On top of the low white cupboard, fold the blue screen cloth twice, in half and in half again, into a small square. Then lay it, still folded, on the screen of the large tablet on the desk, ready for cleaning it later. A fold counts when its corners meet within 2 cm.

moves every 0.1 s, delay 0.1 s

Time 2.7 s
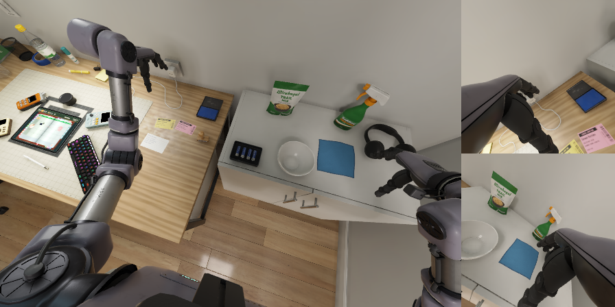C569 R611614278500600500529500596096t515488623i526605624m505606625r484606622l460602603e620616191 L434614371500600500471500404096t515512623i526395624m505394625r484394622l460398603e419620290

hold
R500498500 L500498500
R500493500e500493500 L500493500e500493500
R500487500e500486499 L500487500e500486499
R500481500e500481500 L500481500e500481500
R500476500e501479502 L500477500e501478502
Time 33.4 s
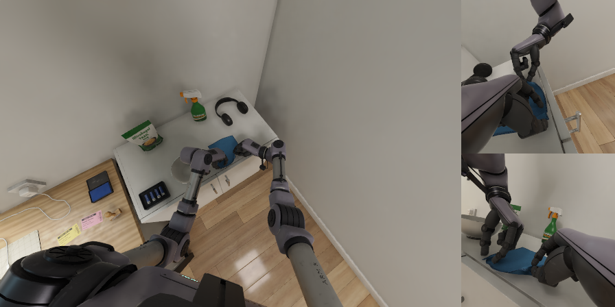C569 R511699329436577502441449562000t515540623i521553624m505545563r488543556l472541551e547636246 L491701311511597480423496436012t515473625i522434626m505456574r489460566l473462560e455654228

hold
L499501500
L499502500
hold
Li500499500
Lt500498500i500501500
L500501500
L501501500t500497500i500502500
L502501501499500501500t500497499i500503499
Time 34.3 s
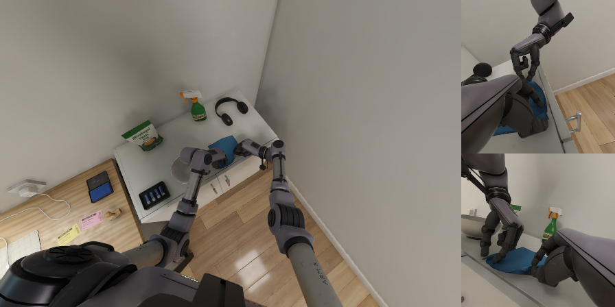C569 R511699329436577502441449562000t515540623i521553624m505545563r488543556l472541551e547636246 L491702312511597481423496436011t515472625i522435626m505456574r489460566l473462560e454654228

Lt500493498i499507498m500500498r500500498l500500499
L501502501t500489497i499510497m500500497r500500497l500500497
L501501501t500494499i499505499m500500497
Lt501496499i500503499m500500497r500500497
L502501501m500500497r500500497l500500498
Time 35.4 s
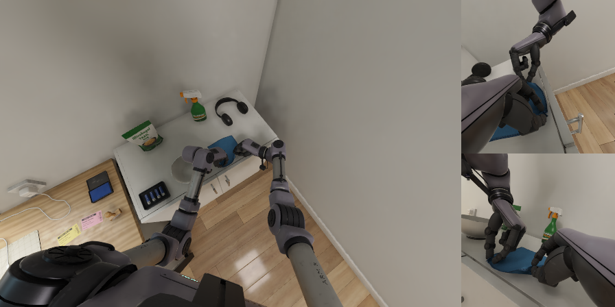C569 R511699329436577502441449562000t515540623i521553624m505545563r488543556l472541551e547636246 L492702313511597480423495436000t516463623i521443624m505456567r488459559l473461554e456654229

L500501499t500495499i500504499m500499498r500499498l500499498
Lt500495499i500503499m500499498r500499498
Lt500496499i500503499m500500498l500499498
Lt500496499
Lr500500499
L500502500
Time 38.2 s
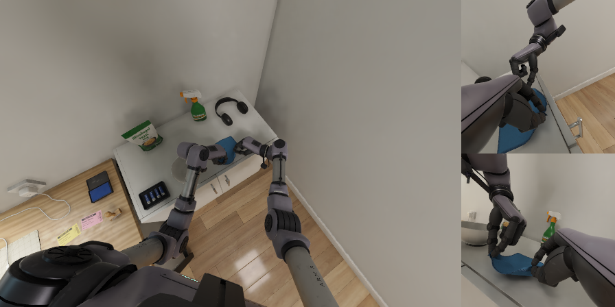C569 R511693329435576502441448562000t515540623i521553624m505545563r488543556l472541551e544639242 L492693312514597482417502445000t515460623i521446624m505456568r488459560l473461554e453654231

hold
Lt500498500r500500501
hold
hold
Li500502499
Lt501497499
hold
hold
Lt500498499
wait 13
R503493501500502500500 L502493504501500499500
R507485503501504500500 L503485509501501497500
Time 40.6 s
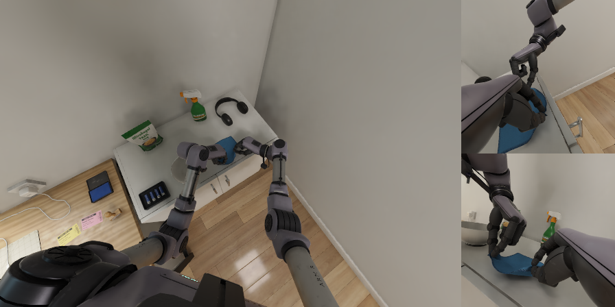C569 R512692329435576502442448563000t515540623i521553624m505545563r488543556l472541551e544640241 L492692312514597483417502445000t515460623i521446624m505456568r488459560l473461554e453654231

R509479504502504500500 L504478514502501497500
R511477506502504500500 L505475517502501497500
R514475506502504500500 L507473518502502497500
R515474506502504500500 L507472519502502497500
R515473507502504500500 L507471521502501497500
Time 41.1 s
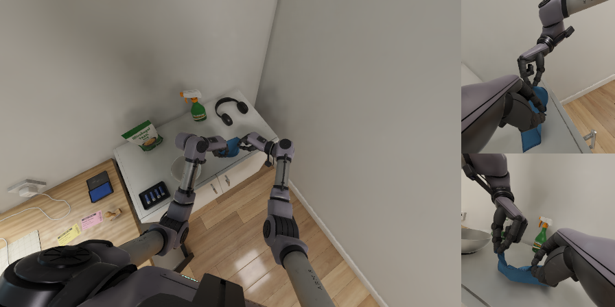C569 R518680332436576510447446565000t515540623i521553624m505545563r488543556l472541551e544643236 L495679321519597486415509447000t515460623i521446624m505456568r488459560l473461554e453653241

R514473507501504500500 L507472521502501497500
R512477506501504500500 L505476517502501497500
R510480504502504500500 L504479513502501497500
R506486502502503500500 L503485508502501497500
R504491501502503500500 L502490505502501498500
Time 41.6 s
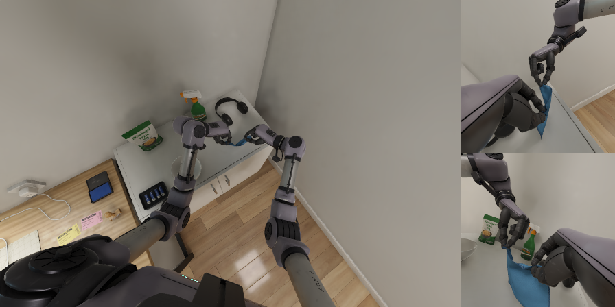C569 R525667335437576518451444567000t515540623i521553624m505545563r488543556l472541551e545644235 L499666330524596489415515449000t515460623i521446624m505456568r488459560l473461554e454650251

L500495502502501499500
R500499500 L500499500
hold
hold
hold
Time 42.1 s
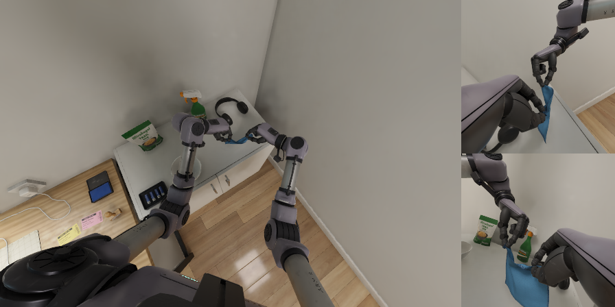C569 R525666335438576520453443568000t515540623i521553624m505545563r488543556l472541551e544644235 L499664331525596491415518451000t515460623i521446624m505456568r488459560l473461554e454650252

hold
hold
hold
hold
hold
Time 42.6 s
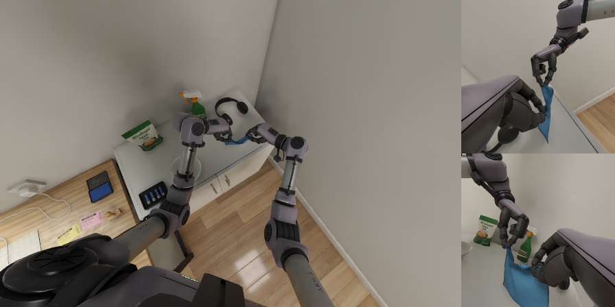C569 R525666335438576520453443568000t515540623i521553624m505545563r488543556l472541551e544644235 L499664331525596491415518451000t515460623i521446624m505456568r488459560l473461554e454650252

hold
hold
hold
hold
R500508498 L500505498499500499500
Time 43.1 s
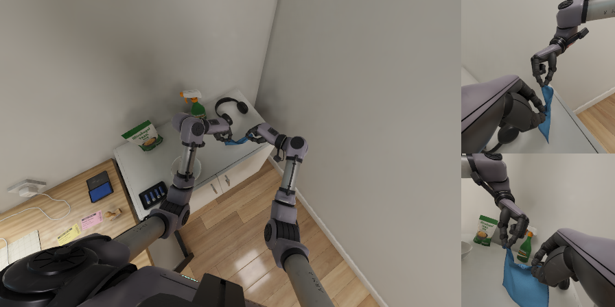C569 R525666335438576520453443568000t515540623i521553624m505545563r488543556l472541551e544644235 L499664331525596491415518451000t515460623i521446624m505456568r488459560l473461554e454650252

R501515496500501500500 L500509495498501499500
R501520493501501500500 L500512493498501499500
R501520493501501499500 L501513494498501499500
R501518495501502498500 L501512496
R500514498 L500510498
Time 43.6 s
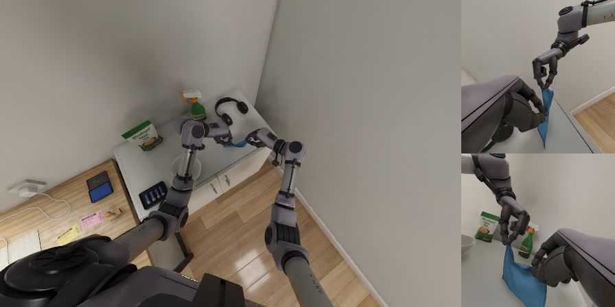C569 R526674333439576522453443568000t515540623i521553624m505545563r488543556l472541551e545646231 L499670329527596487414518451000t515460623i521446624m505456568r488459560l473461554e452651249

R499509504501501499500 L499508505500500501500
R498506511502501498500 L498506513499500502500
R497503519502502498500 L498504519500499502500
R496503522502502499500 L497503521501499503500
R496505522502502499500 L496505522501500503500
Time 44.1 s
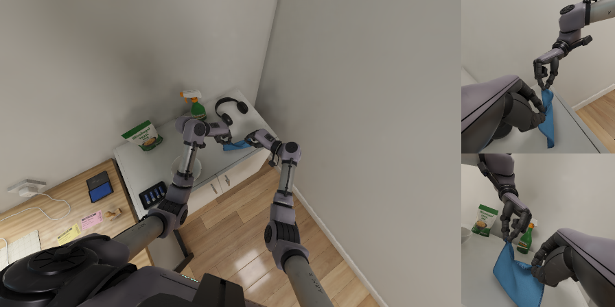C569 R525678339441577526454442567000t515540623i521553624m505545563r488543556l472541551e545643236 L498673334524596487414515451000t515460623i521446624m505456568r488459560l473461554e452649254

R495506523503503498500 L496507524501500503500
R495508523504503498500 L496509524501499503500t501497499i500503499
R495512521503503498500 L496512522501499503500t501496499i500504499m500500499r500500499
R497513520502502498500 L497513519502500503500t501495499i500505499r500499498l500500499
R497513518502502498500 L497514517502500503500t501494498i500506498m500499498
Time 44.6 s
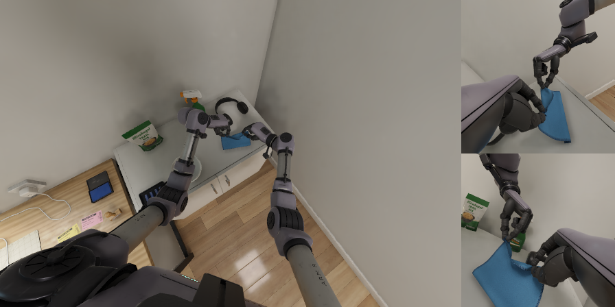C569 R522684351445577532455440566000t515540623i521553624m505545563r488543556l472541551e547635248 L496679347519597488414511451000t515460624i521447625m505456567r488459560l473461554e452645265

R498513515502502498500 L498514516501499502500t501493498i500507498m500500497r500499498l500499498
R498512510 L498512512500499502500t501491497i499508497r500499498l500499498
R499507506500501499500 L499508506m500499498r500499498
L500502502t501494498i500505498
Lt501497499i500502499m500500501r500501500
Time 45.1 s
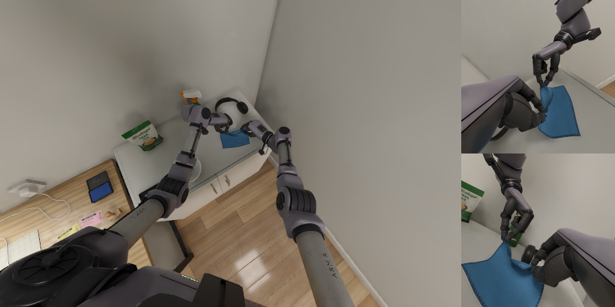C569 R521689357448578535455440566000t515540623i521553624m505545563r488543556l472541551e552625258 L495684353516598489414508450000t515460624i521447625m505455564r488457557l472460552e453642269

R500501499 Lm500501502r500501502l500501502
Lm500501503
Lr500501502
Lm500500502r500501502
Ll500500501
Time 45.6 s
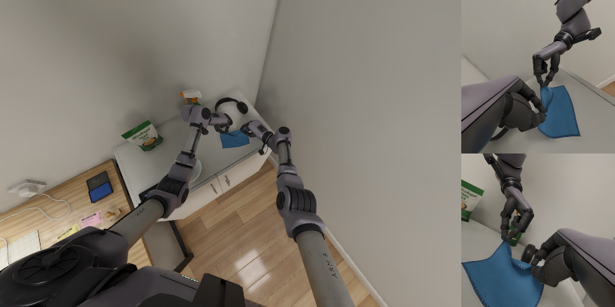C569 R521689357448578535455440566000t515540623i521553624m505545563r488543556l472541551e552624258 L495684353516598489414508450000t515460624i521447625m505456567r488459559l473461553e453642269

R500500499 L500500499
R501501495 L501502493499501501500
R503503489499499499500 L502505485498501502500
R504505485498499498500 L503509481497500502500
R505506485 L503512482497500501500
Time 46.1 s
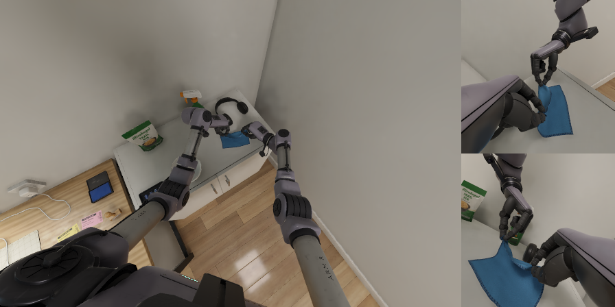C569 R523690353449579533454442567000t515540623i521553624m505545563r488543556l472541551e549632251 L496687347513598486413505450000t515460624i521447625m505456567r488459560l473461554e454644265

R504507486498500499500 L503513484498500501500
R504509486 L503515485498500502500
R503510488499501498500 L502516488498500502500
R503511492499501498500 L501517492497500501500
R501511498499500498500 L500515497498500501500
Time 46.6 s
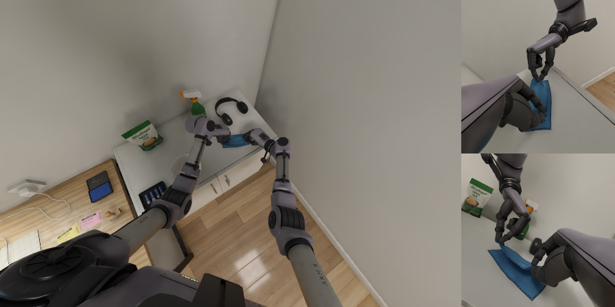C569 R525695346451581532453445569000t515540623i521553624m505545563r488543556l472541551e547638244 L497695340511598482413501450000t515460624i521447625m505456567r488459560l473461554e456647260

R501511502498500498500 L500511502499500502500
R501508504 L500508503499500502500
R500505505498500499500 L500506502499500502500
R499504504 L500504502
L500503502
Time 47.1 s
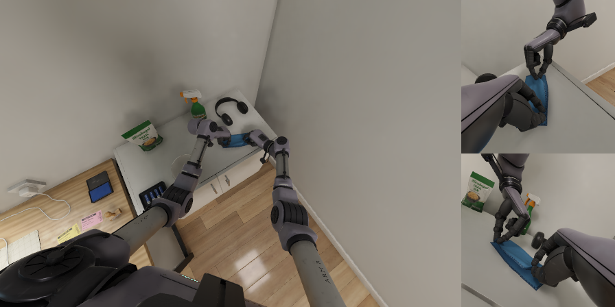C569 R525699348453583529452448570000t515540623i521553624m505545563r488543556l472541551e549634249 L497700341508598480413497450000t515460624i521447625m505456567r488459560l473461554e457646262

R501501501
hold
hold
hold
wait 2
R501501499502501499500 L498500499
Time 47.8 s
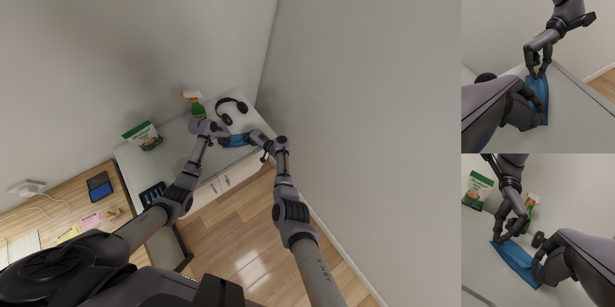C569 R525700348453583529452448570000t515540623i521553624m505545563r488543556l472541551e550633250 L497700341508598480413497450000t515460624i521447625m505456567r488459560l473461554e457645262

R502501498503502499500 L497500499
R502501497 L497501499500500501500
R502500498 L498501500
R503499500 L499501500
hold
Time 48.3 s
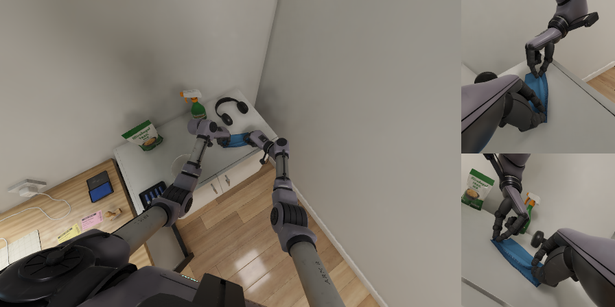C569 R526700347454583532452447570000t515540623i521553624m505545563r488543556l472541551e549636247 L496700341507598480413497450000t515460624i521446625m505456567r488459560l473461554e456646262

Rt501502499i500498499m500500502r500499502l500499501 Lt501500500i500501499m500500502r500500502l500501501
Rt500496501i500503501m500499506r500498506l501498505 L499500500t500505501i500497500m500501505r500501504l500501504
Rt500492502i501507502m500497509r500498507l500499506 Lt500508501i501495500m500500506r500501505l500501504
R500500500t500492502i501507502m500499508r500498507l500499505 Lt500508501i501494501m500500505r500501504l500501504
Rm500500506r500499505l500499504 L500500500
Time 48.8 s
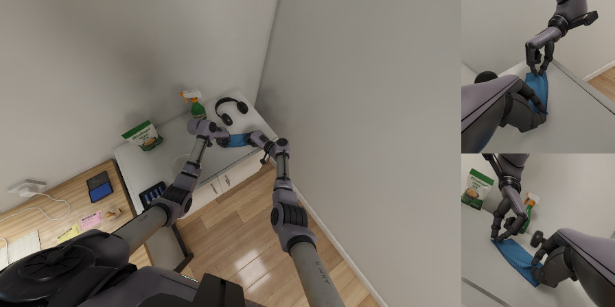C569 R526700347454583532452447570000t515536624i521558625m505542570r489540562l473539556e549636247 L495700341507598480413496450000t515464624i521442625m505457573r489460564l473462558e456646262

Rr500500503 Lr500500501
hold
Rt500497500i500501500
Rt499494500i500503500 L499499500t500503500i500497500
R500499500t499495501i500501500 L498499499t500501500i500499500
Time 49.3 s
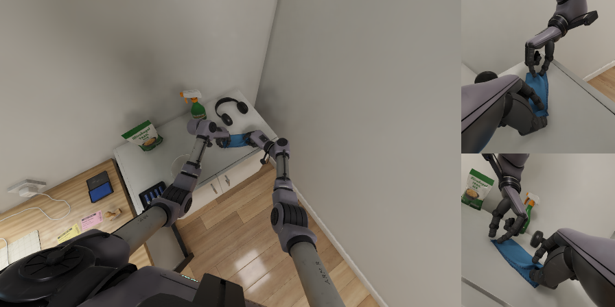C569 R526700347454583532452447570005t515533624i522562626m505543574r489540566l473538559e549636247 L495700341507598480413496450006t515468625i522439626m505456574r489460566l473463560e456646262

Rt499492501i500504500 L497499499t500504500i501497500
R500499499i500502500 L498499499t500501500i500500499
R500498499t500490500i501505500 L498498499t500504500i500497500
R500495498t500494500i500501500 L498496499t500501500i500499500
R503480494499500500500t500492500i500503500 L499489500t500504500i500496500
